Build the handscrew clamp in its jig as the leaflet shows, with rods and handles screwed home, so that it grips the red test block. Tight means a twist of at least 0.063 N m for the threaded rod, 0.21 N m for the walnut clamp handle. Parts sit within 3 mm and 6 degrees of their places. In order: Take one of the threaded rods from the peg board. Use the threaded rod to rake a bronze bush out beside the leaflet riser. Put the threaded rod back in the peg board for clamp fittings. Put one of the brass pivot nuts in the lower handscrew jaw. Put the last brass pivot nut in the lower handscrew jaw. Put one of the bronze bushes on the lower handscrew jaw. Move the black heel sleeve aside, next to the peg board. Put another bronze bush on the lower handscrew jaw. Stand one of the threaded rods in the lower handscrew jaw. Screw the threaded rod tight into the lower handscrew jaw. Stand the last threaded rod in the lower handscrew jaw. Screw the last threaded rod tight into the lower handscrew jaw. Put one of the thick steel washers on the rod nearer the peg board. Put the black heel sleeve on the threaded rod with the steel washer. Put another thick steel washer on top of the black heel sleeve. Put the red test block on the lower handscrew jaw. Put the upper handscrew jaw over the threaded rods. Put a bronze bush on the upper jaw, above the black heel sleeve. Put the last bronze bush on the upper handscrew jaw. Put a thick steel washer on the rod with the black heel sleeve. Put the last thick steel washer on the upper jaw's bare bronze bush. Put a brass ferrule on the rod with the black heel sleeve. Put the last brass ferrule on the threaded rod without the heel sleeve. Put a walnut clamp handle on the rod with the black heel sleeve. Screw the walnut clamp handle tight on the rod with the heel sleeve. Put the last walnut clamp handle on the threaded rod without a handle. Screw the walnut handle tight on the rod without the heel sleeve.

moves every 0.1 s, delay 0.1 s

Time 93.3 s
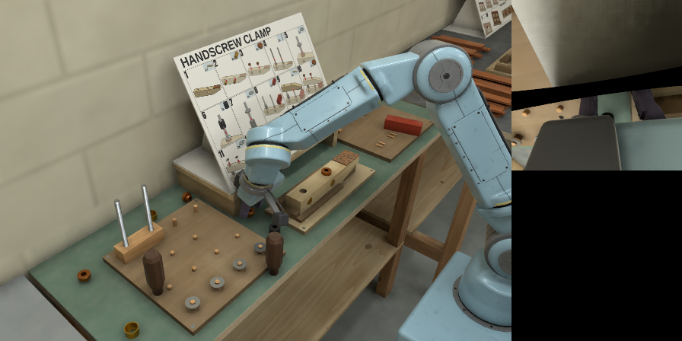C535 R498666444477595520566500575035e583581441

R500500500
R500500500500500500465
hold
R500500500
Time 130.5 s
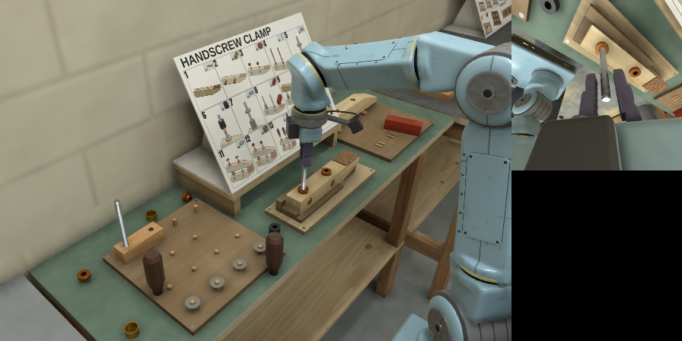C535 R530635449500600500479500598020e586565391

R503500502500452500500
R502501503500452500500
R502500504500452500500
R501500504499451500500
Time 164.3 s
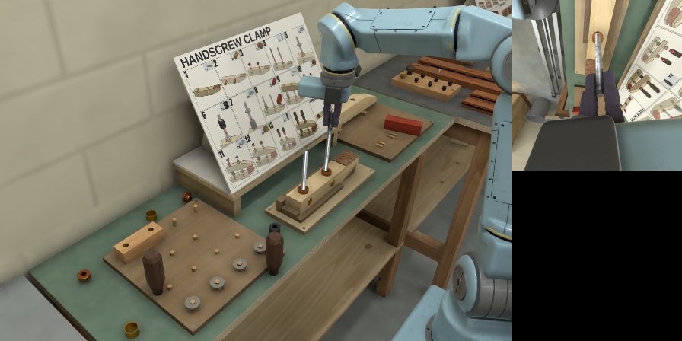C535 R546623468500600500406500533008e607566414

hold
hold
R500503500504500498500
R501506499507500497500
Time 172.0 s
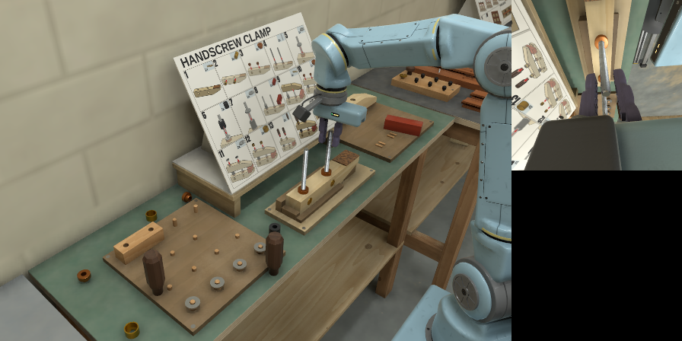C535 R542634468497600495589500455020e602566415

R500500495501449500500
R501500495501448500500
R502500496500449500500e504500502
R503500497501448500500e505500501
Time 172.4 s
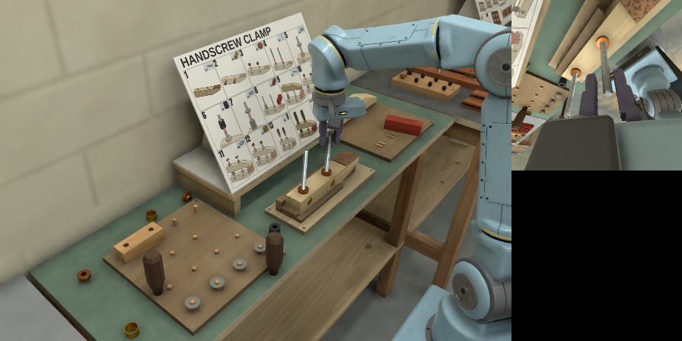C535 R542634466501600496595500531020e602566415

R504501498501450500500
R504500497500449500500
R504500499500450501500
R504500500500450501500
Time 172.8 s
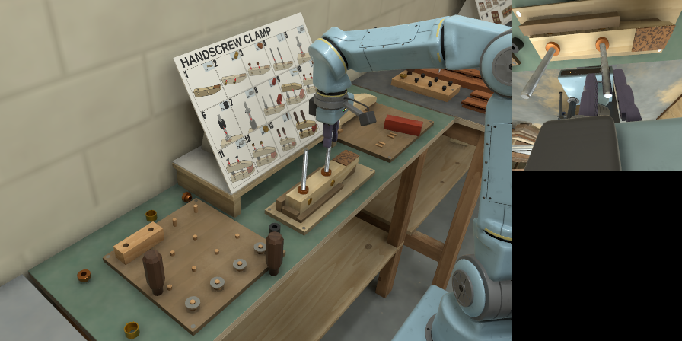C535 R544634465503600499537500593020e604566414

R504500500500452501500
R503500501500452501500
R503500501500452501500
R503500502499454501500
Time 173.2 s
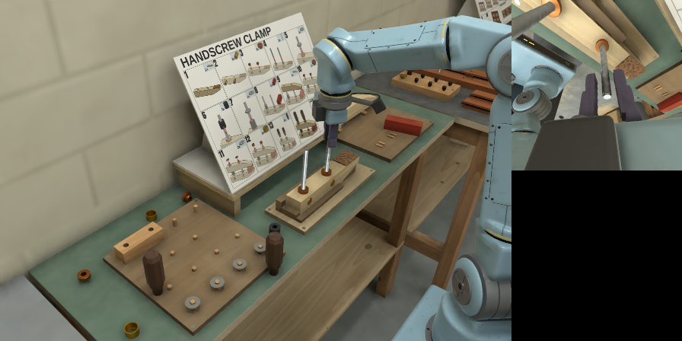C535 R545634465502600501474500597020e605566413

R503500503499453501500e505500504
R502500504499451501500
R502500504499450501500
R501500504499451500500
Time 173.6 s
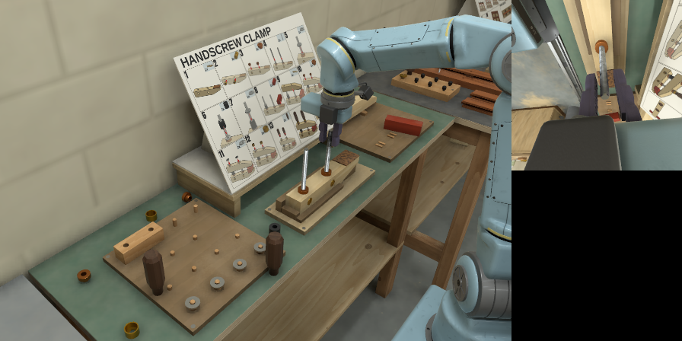C535 R547634467500600500416500554020e607565414

R500500504499452500500
R498500503499461500497
R497500501500482500500
R497501499500496500480
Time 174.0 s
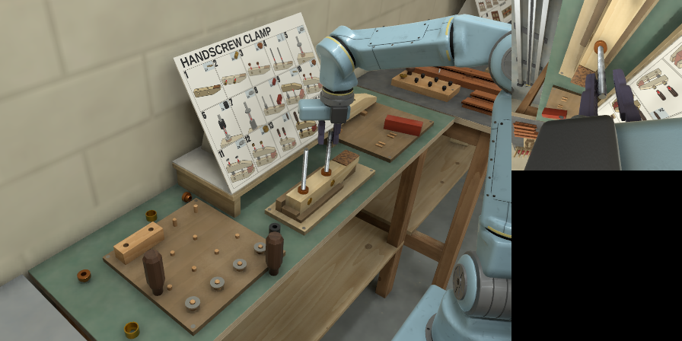C535 R546634468500600500400500495018e608566417

R498500499
hold
hold
R500500499500512500500
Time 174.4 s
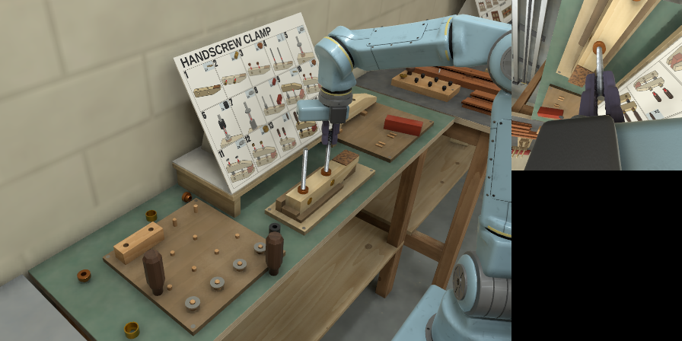C535 R546634468500600500400500494008e608566417

R500500498500533500500
R500500497500547500500
R500500497500551500500
R499500497500550500500
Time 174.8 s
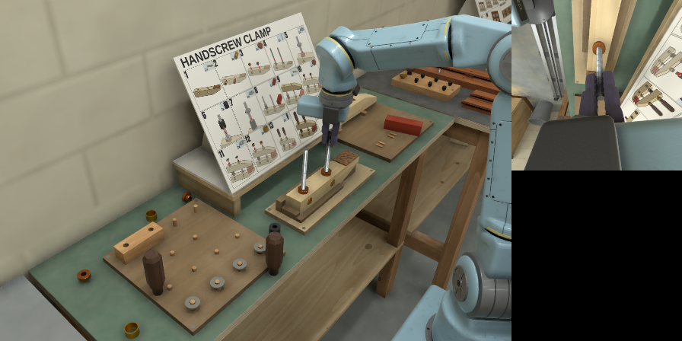C535 R546634468500600500411500545008e607566415

R499500497500549500500
R499500498500549500500
R498500498500550499500
R498500498499549499500
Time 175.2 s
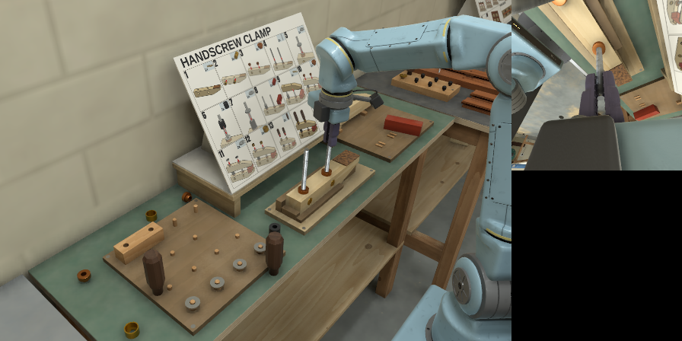C535 R545634467499600501466499594008e605565413

R498500498499549500500
R498500498500549499500e500500503
R497500498499550499500
R497500499499549500500
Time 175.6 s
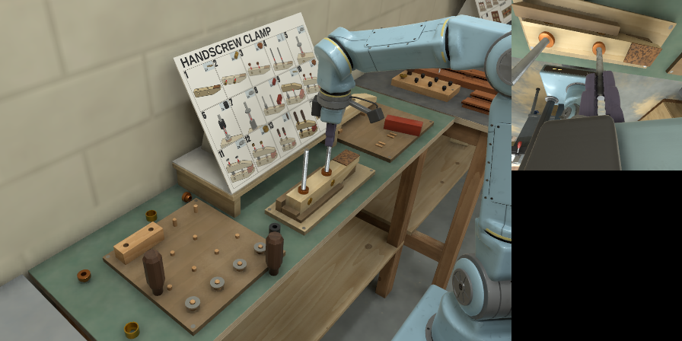C535 R544634467500600501539499592008e605565413

R497500499499550500500
R497500499499549500500
R497501500499550500500
R498501500499549500500
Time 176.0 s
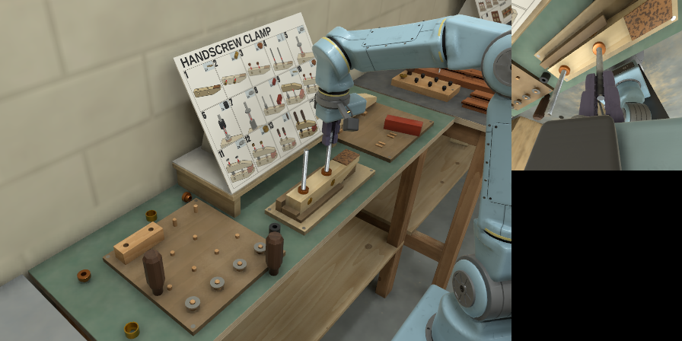C535 R544634467500600501595500531008e603565413

R498501500499550500500
R498501500499549500500
R498501500499550500500
R499501500499550501500
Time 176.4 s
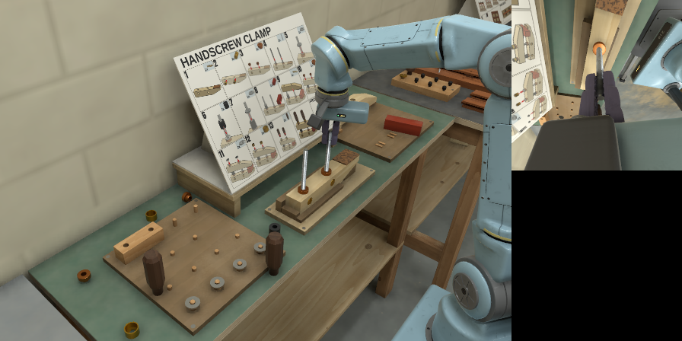C535 R544634468500600501594500466008e602566413

R499501500499549501500
R499501500499549500500
R499501500499549500500
R500501499500550501500
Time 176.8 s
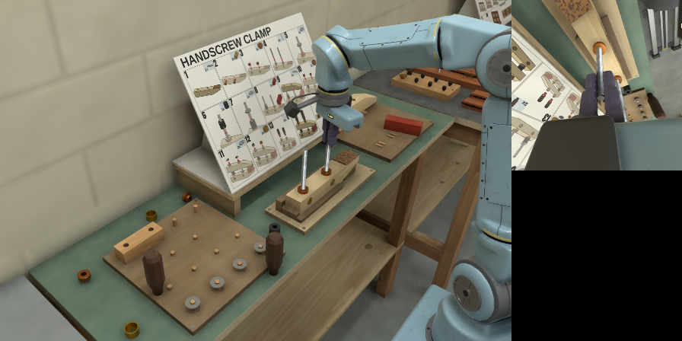C535 R544634469501600500545500411008e601566413

R500500499500549501500
R500500499500549501500
R500500499500550500500
R500500499500547501500
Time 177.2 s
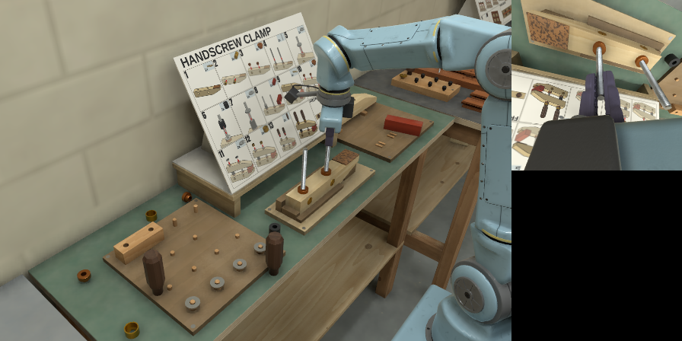C535 R545634469501600500471500404008e601565412

R500500499500529501500
R499500499500509501500
hold
hold
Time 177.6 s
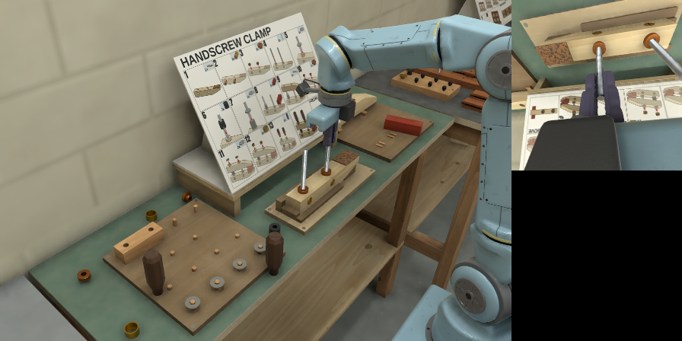C535 R545634469501600500440500420008e601565411

R499500499500499501514
R499500499500499501505
hold
hold
R499499499500500500507
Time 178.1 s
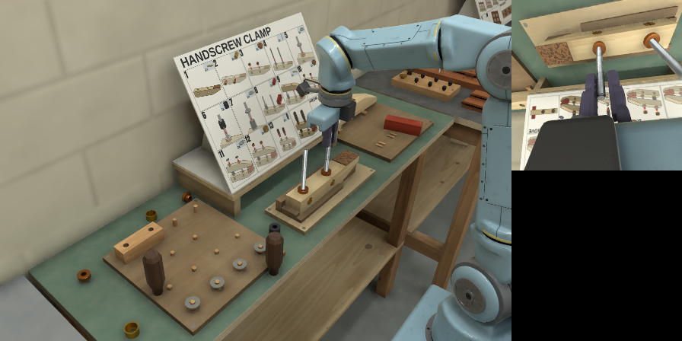C535 R545634469500600500440500420013e601565411

R500499501
R501500503500496500500
R499500503500478500500
R497500502500459500500e502502506
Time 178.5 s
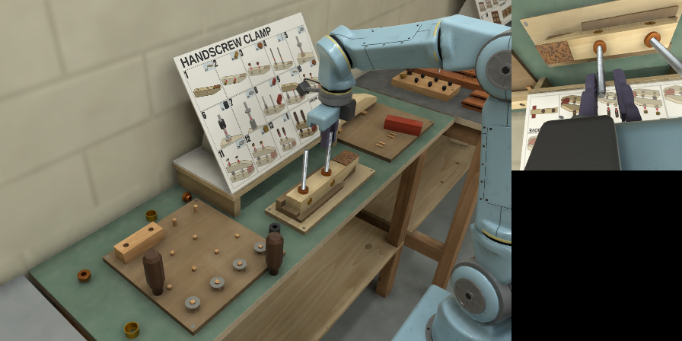C535 R545634470500600500441500419020e601565411

R496500500500452500500
R497500500499451500500
R496500499499450500500
R496500499500448500500
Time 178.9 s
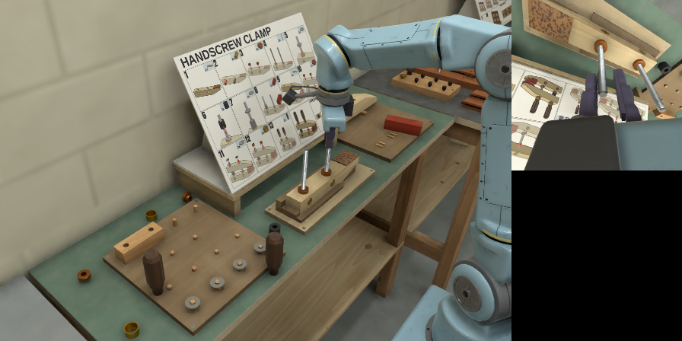C535 R544634470500600500504500400020e601566413

R496500498500448500500
R497500497500449500500
R498501496500451500500
R499500496500450500500
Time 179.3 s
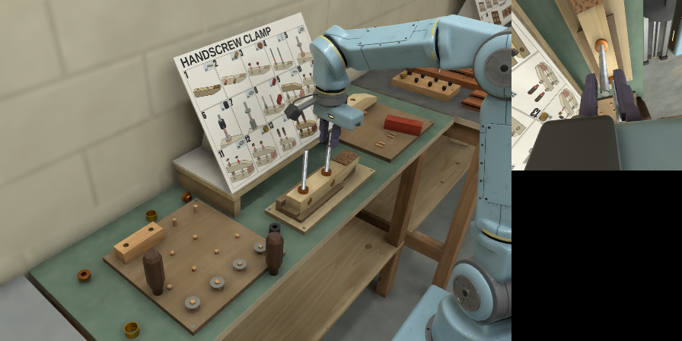C535 R542634469500600500579500439020e601566414

R499500496500450500500e504500502
R500500496500451500500
R501500496500451500500
R501500496500451500500
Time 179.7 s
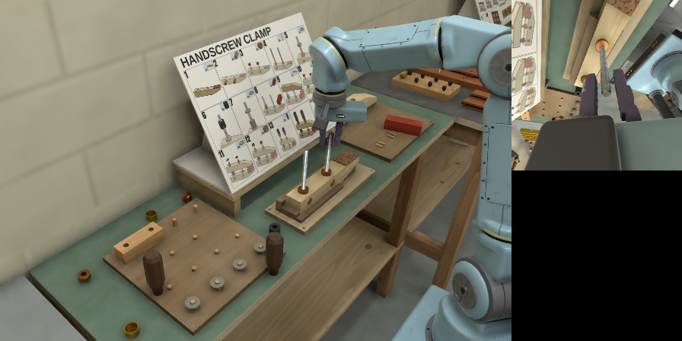C535 R542634467500600500599500510020e603566414

R502500497500451500500
R503500497500451500500
R503500497500452500500
R503500498500453500500
